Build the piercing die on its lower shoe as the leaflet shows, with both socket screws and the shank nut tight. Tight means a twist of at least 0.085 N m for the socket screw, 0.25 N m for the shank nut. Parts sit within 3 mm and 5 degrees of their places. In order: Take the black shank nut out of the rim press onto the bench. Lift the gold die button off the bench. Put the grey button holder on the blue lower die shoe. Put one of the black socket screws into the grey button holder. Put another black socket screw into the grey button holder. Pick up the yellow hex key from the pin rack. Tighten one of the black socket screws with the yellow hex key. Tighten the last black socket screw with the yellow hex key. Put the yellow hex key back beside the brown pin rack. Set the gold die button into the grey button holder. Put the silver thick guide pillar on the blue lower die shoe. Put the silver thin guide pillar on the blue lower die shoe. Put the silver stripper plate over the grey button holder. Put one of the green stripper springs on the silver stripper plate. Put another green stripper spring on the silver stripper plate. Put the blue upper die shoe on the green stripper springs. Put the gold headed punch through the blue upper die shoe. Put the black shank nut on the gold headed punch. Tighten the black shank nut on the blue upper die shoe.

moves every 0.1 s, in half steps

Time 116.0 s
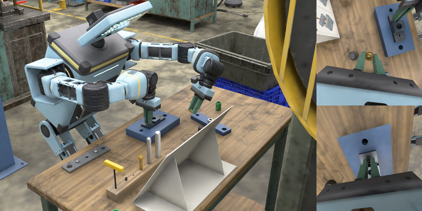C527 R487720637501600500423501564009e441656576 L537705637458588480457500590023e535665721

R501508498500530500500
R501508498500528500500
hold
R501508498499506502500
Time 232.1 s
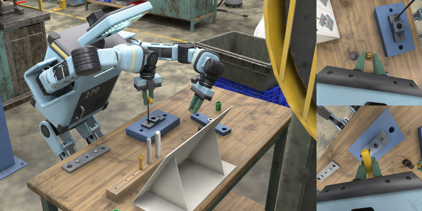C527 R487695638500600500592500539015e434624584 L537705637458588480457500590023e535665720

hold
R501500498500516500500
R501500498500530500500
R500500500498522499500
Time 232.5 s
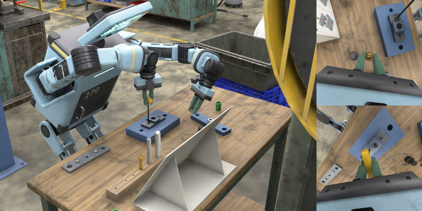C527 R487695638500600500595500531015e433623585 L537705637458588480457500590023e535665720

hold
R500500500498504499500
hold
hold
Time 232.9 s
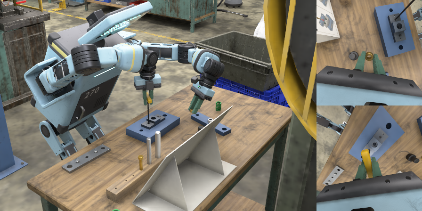C527 R487695638500600500597500525015e433622585 L537705637458588480457500590023e535665720

hold
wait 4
R500500500498496499500
R500500500498490499500
R501496498500492500500
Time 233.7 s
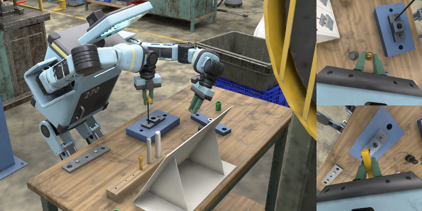C527 R487695638500600499596500529015e434623585 L537705637458588480457500590023e535665721

R501490498
R498484499
R498482499498500499500
R500484500
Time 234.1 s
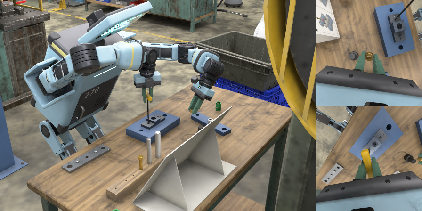C527 R487693638500600499596500530015e433622585 L537705637458588480457500590023e535665720

R502484501
R500490500
R500496500
R500500500502498501500
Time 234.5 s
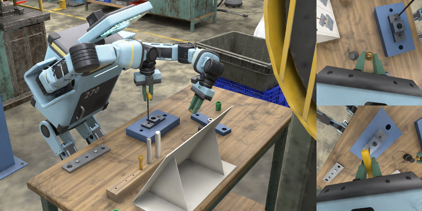C527 R487690638500600499596500529015e432621585 L537705637458588480457500590023e535665721

hold
R500500500500500500500
R500498500500498500500
R499494493500488500500
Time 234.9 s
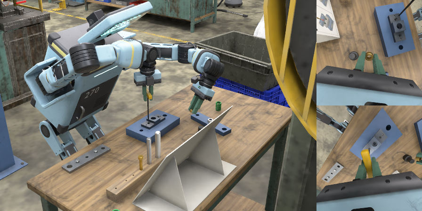C527 R487690637500600500595500532015e432621585 L537705637458588480457500590023e535665720

R496490483500474500500
R492486471500456500500
R488482461500442500500
R480484449500436500500e466514460
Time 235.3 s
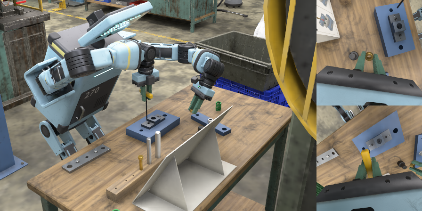C527 R485687630500600500577500564015e429624580 L537705637458588480457500590023e535665721

R474490436500436500500
R469494427500434500500
R465498423499434502500
R463500420497436501500
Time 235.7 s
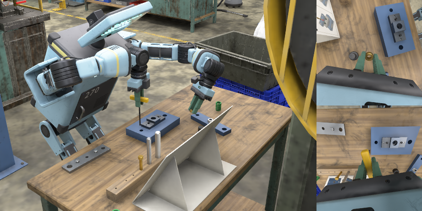C527 R479686616500600500543500590015e418629569 L537705637458588480457500590023e535665721

R466500419500436500500
R465500421500436500500e440528462
R465500421500434500500
R467498422500434500500
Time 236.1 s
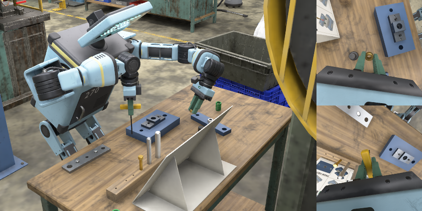C527 R471686598501600500495500600015e405636560 L537705637458588480457500590023e535665721

R465500421499434502500
R468500420497436501500 L490502503502498496500
R470500421498436499500e446522484 L479502504505498493500
R472502426500434500500 L467502506506496490500
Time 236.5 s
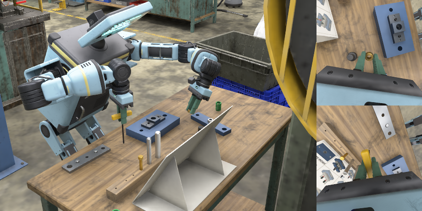C527 R463686578501600500442500582015e392643555 L534705637461590481456500590023e536665722

R476500432500434500500 L457502506508494486500
R481500436500434500500 L451502508509494484500
R482500439500434500500 L451506510511494485500
R483502437497434501500e476510496 L453504509511494485500
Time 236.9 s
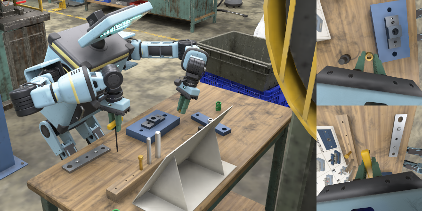C527 R459686564500600501410500544015e385648553 L523706639473595486451499587023e536662724

R483502435497434501500 L451502508511494485500
R484502433500434500500 L451504510511494485500e496474490
R486504434500434500500 L451504508511494485500
R485504436500434500500 L451502508509492484500
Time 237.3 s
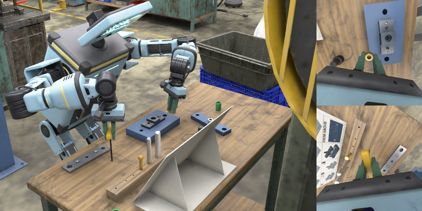C527 R455687549500600500400500495015e381650552 L512707641486599492447499585023e535657721

R488504439500434500500 L452502511509492484500
R493504443498434499500 L452504511511494485500
R499508445498434499500 L454506507511494485500
R514516439500436500500 L454512507507496488500
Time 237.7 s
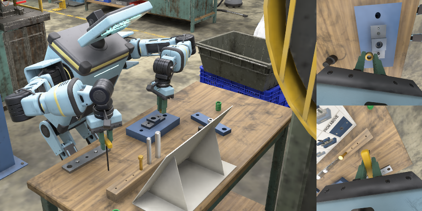C527 R454688536500600501415501447015e380653552 L501708643498600498442500582023e533653716

R530522437500440500500e540498501 L458518507505498493500e492490477
R535526447497450501500 L465524505
R531524461498460499500 L472524504
R521524480498478499500 L480518502
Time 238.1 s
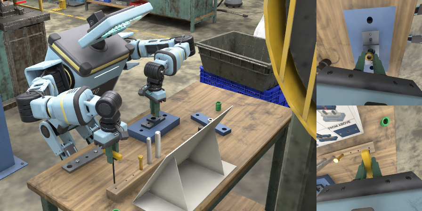C527 R461694526500600501438501422015e389653552 L494713644500600500442500581023e532653712

R509524495498494499500 L486514503
R502516501 L491508501
R500504500
L500500500
hold
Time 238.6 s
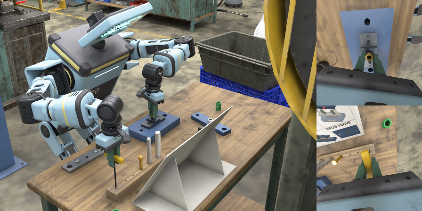C527 R462697526500600500439500421015e390655552 L493714644500600500442500581023e532654711

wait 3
R501500498 L500502500
R501502498 L500506500
R502506501 L500508500
R502506501 L500506500
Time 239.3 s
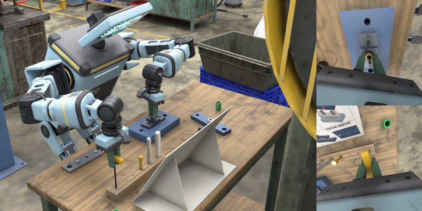C527 R462697526500600500439500421015e390655552 L493715644500600500442500581023e532655711

R500506500 L500504500
R500506500 L499504502
R500508500 L499504502
R500508500 L500504500
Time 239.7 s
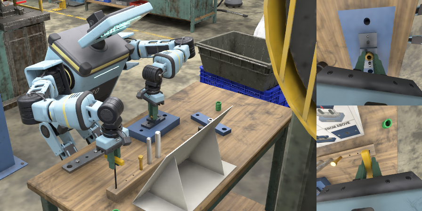C527 R462699526500600500439500421015e390655552 L493716644500600500442500581023e532655711

R500506500 L500504500
R500506500
hold
hold
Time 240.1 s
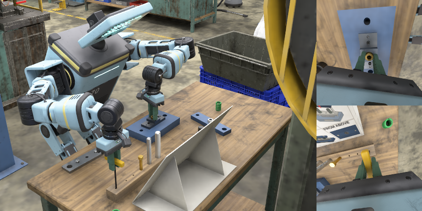C527 R462700526500600500439500421015e390656552 L493717644500600500442500581023e532655711

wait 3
R500508500
R500518500
R500522500
R500520500
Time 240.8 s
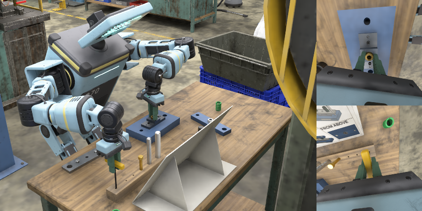C527 R462703525500600500438500421015e389657552 L493717644500600500442500581023e532655711

R500516500
R500512500
R500508500
hold
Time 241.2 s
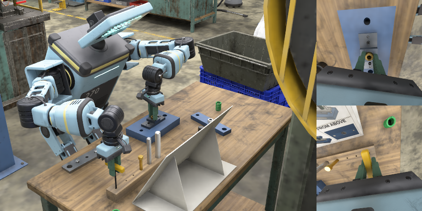C527 R462706525500600500439500421015e389658551 L493717644500600500442500581023e532655711

hold
hold
R502500501500498500517 L500502500500500500515
L500502500500500500510
hold
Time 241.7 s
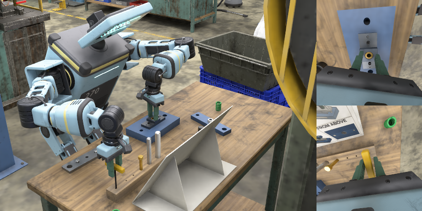C527 R462706526500600500439500421032e389658551 L493717644500600500442500581033e532655711

hold
hold
hold
hold
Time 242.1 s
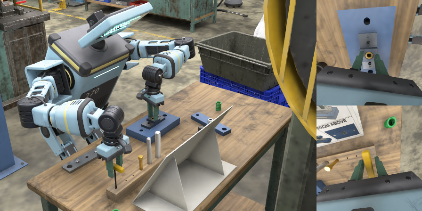C527 R462706526500600500439500421032e389658551 L493717644500600500442500581033e532655711

hold
hold
hold
hold
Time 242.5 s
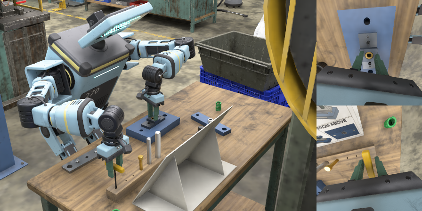C527 R462706526500600500439500421032e389658551 L493717644500600500442500581033e532655711

hold
hold
hold
hold
R500484500 L500490500
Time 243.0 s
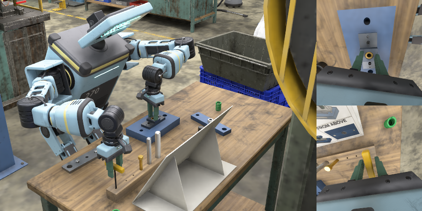C527 R462706526500600500439500421032e389658551 L493717644500600500442500581033e532655711

R500466500 L502474501
R502442501 L509452504
R506428507 L519442508499502502511
R521438528 L535454514496506509500e510488543
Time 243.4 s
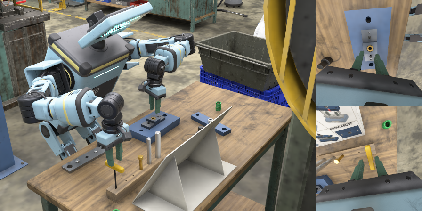C527 R463693527500600500439500421032e391654552 L496707646498600499443500582033e532652713

R536460549500500500505 L550474520494512515521
R549480561 L560486522493514517500
R551496566500500500503 L561488525494512515530
R551500566 L562486523492512514500
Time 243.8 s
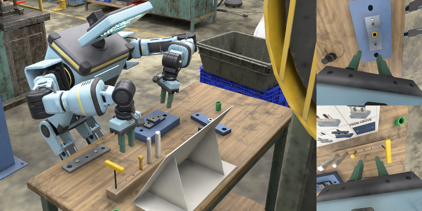C527 R473689540500600500439500421035e398651554 L509703651486599495451498587052e535654726

R550498568e540488512 L561488525492512514527e507512552
R550498568 L561490525494512515500
R548498567500500500503 L561488525494512515510
R549498565 L558488526494512515500
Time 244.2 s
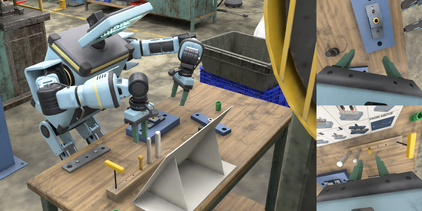C527 R484689555500600500439500421038e407649557 L522700656474596491460497592082e537658736

R550500568 L558488526492512514509
R552498569 L560488527492512514500
R551502566 L560488527494512515509e499504513
R543522554 L559490524494512515500
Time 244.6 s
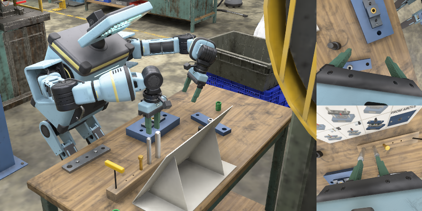C527 R496689570500600500439500421038e419647561 L536697662462592489469498595100e537660741

R533544541500500500505 L557490523492512514507
R516558524 L552492521495510513500
R506554507501500498497 L546490519496508509503
R500544500 L531492513497506507500
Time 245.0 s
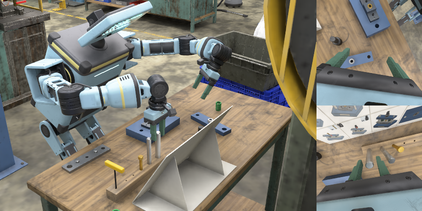C527 R499701574500600500439500421040e423652563 L547695667453587489476500597110e537662740

R498530499 L520496508498504506500
R498514499 L511498505
hold
hold
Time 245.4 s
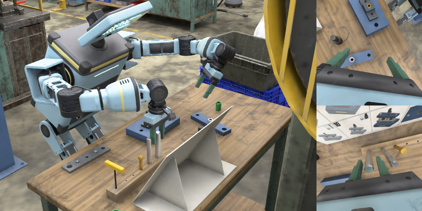C527 R499704574500600500439500421040e422654562 L549695667451586488478500597110e537662739

hold
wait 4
L500498500
hold
hold
